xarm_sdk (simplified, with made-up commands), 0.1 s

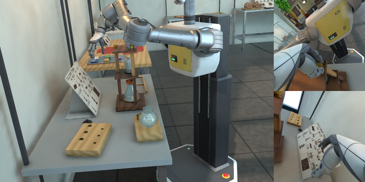R 442 -520 315, 0 0 -100, 92 39 0, 89, tips 10 -1 133, 26 104 135, 7 104 135, -11 44 71. L 344 -179 404, 0 -1 -100, 100 7 0, 15, tips 16 -35 133, 26 -63 135, 6 -68 135, -11 -45 62. Base. Camera 1035 1279 727, -41 -84 -35, -89 46 -7
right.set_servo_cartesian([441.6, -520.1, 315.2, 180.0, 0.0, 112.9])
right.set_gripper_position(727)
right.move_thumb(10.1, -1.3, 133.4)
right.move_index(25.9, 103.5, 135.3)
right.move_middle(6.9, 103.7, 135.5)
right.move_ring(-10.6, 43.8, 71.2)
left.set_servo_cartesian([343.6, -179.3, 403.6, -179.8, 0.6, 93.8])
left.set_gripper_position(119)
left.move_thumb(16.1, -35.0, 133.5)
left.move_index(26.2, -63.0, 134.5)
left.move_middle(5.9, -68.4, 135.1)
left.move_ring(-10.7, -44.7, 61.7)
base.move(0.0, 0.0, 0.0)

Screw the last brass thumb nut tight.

right.set_servo_cartesian([441.4, -520.2, 315.4, 180.0, 0.0, 112.9])
right.set_gripper_position(728)
right.move_thumb(10.4, -1.3, 133.4)
right.move_index(26.3, 103.6, 135.3)
right.move_middle(6.8, 104.1, 135.4)
right.move_ring(-10.7, 43.8, 71.3)
left.set_servo_cartesian([342.7, -179.7, 401.7, -180.1, -0.1, 87.7])
left.set_gripper_position(0)
left.move_thumb(18.4, -62.5, 122.5)
left.move_index(23.0, -50.2, 129.8)
left.move_middle(6.0, -52.7, 128.5)
left.move_ring(-10.7, -45.5, 60.6)
base.move(-0.1, -0.1, 0.0)
